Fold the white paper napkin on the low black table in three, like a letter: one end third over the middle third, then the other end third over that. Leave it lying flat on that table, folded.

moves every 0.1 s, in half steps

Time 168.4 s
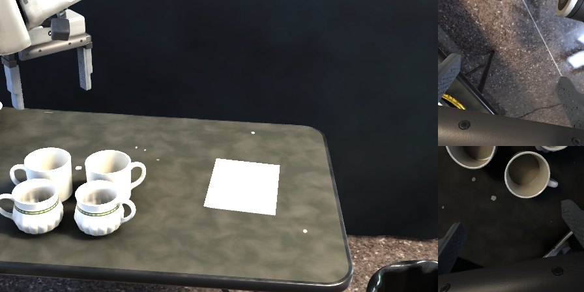C530 R440613471500600500426500433110e491532426 L366627388500600500426500433110e305580349

hold
R528506498500494500500
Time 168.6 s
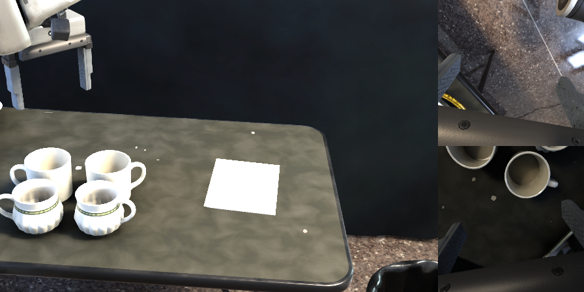C530 R441613471500600500426500433110e491532426 L366627388500600500426500433110e305580349

R571514497500484500500
R599518495500478500500
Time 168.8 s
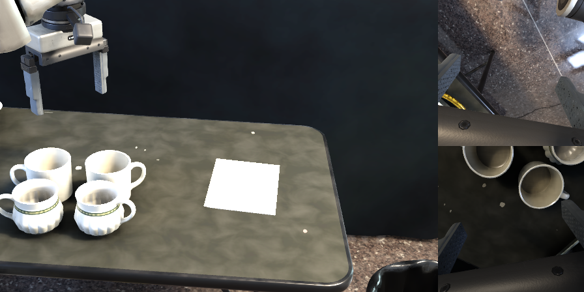C530 R450615470500600500431500428110e491528423 L366627388500600500426500433110e305580349

R606520494500478500500
R609520494500478500500
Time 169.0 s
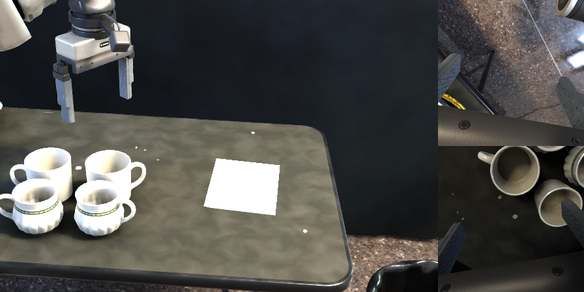C530 R461617469500600500437500422110e493524419 L366627388500600500426500433110e305580349

R609520494500476500500
R608522493500476500500
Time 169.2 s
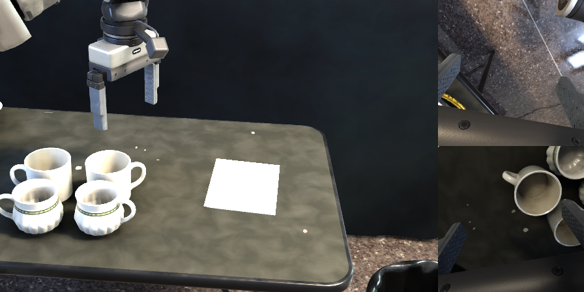C530 R473620469499600500444500417110e495522416 L366627388500600500426500433110e305580349

R606522494501476499500
R606520494501476499500
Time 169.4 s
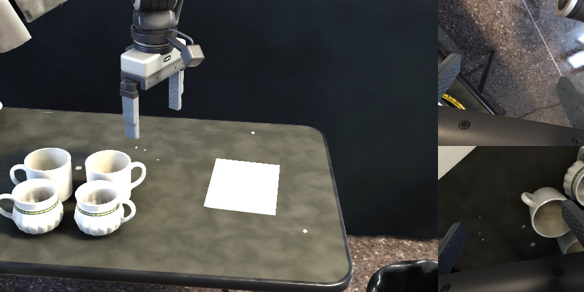C530 R484622468500600500452500413110e496522413 L366627388500600500426500433110e305580349

R608520493499476499500
R608522493499476499500
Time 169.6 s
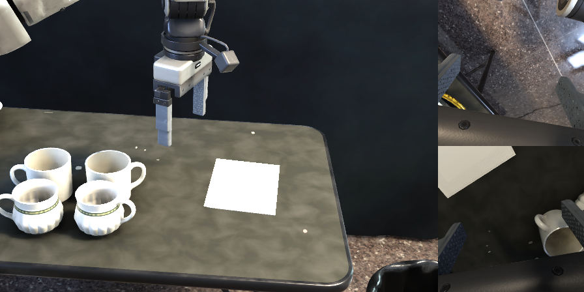C530 R496624467500600500459500409110e498523411 L366627388500600500426500433110e305580349

R606522494500476500500
R606520494501476499500
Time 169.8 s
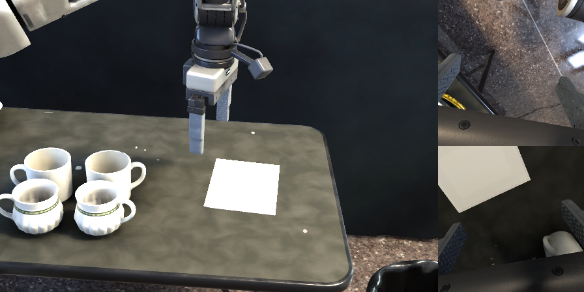C530 R507627466499600500467500405110e500526410 L366627388500600500426500433110e305580349

R606520494501476499500
R606522494500476500500
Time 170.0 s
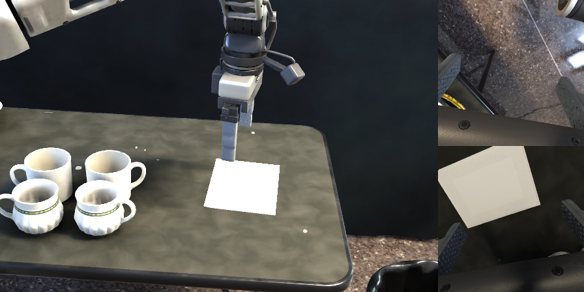C530 R519629466499600500476500403110e502530409 L366627388500600500426500433110e305580349

R606522494500476500500
R579516494500482497500
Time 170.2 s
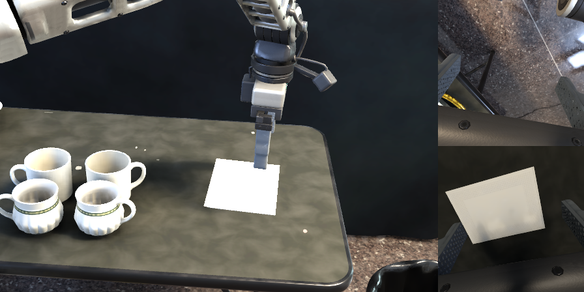C530 R530631465499600500484500401110e503535410 L366627388500600500426500433110e305580349

R537506499
hold
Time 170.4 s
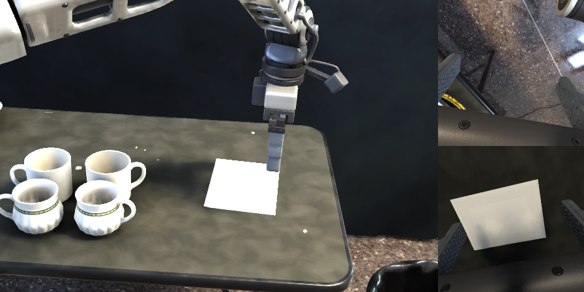C530 R532631465500600500486500401110e503538411 L366627388500600500426500433110e305580349

R500500500500500500500
hold
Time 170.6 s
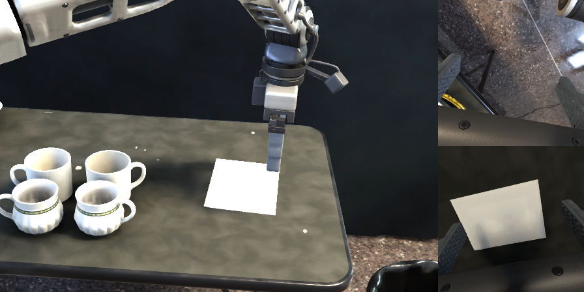C530 R532631465500600500486500401110e503538411 L366627388500600500426500433110e305580349

hold
R491514508
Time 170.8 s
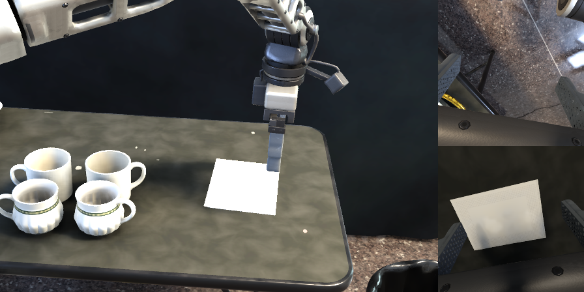C530 R532632465500600500486500401110e503538411 L366627388500600500426500433110e305580349

R478538523503500500500
R468556533504500499500
